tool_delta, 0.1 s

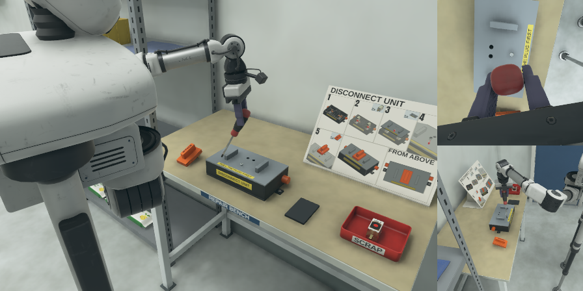R 64 411 917, 14 99 -5, -36 0 -93, 32. Base. Camera 649, -1 48 88, 100 3 0

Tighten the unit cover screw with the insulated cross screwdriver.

R500499500500488499498 B500500500
